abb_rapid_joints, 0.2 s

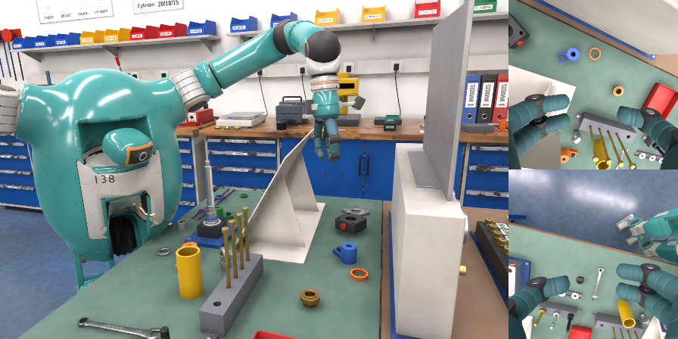R joints 90 90 -55 127 115 -99 -87, 323 -279 305, -1 0 -100, -84 54 1, 47, tips 0 -33 130, 12 31 131, -12 31 131. L joints 126 84 -119 97 -67 71 -2, 483 370 265, 14 -2 -99, 86 -49 13, 48, tips 0 33 130, 12 -32 131, -12 -32 131. Torso joints 483. Base. Camera 1056 -147 457, -84 48 -26, 51 86 -4
T_ROB_R: MoveAbsJ [89.7,90.5,-54.6,126.5,114.9,-98.9,-86.9], vmax, fine, tool0;
T_ROB_R: g_MoveTo 47.1;
T_ROB_R: Set_thumb [0.0,-32.9,129.5];
T_ROB_R: Set_index [11.5,31.3,131.0];
T_ROB_R: Set_middle [-11.5,31.3,130.7];
T_ROB_L: MoveAbsJ [125.8,84.2,-118.6,96.8,-67.3,70.7,-1.8], vmax, fine, tool0;
T_ROB_L: g_MoveTo 48.2;
T_ROB_L: Set_thumb [0.0,33.4,129.6];
T_ROB_L: Set_index [11.5,-31.9,130.6];
T_ROB_L: Set_middle [-11.5,-31.8,130.8];
Set_torso [483.1];
Set_base [0.0,0.0,0.0];

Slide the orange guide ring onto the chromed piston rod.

T_ROB_R: Set_thumb [0.0,-32.0,129.5];
T_ROB_R: Set_index [11.5,30.7,131.3];
T_ROB_R: Set_middle [-11.5,31.0,130.8];
T_ROB_L: MoveAbsJ [122.5,83.5,-119.9,96.0,-68.2,65.2,14.7], vmax, fine, tool0;
T_ROB_L: g_MoveTo 48.3;
T_ROB_L: Set_thumb [0.0,33.7,129.6];
T_ROB_L: Set_index [11.5,-32.6,130.4];
T_ROB_L: Set_middle [-11.5,-31.4,130.7];
Set_base [0.0,0.2,0.0];
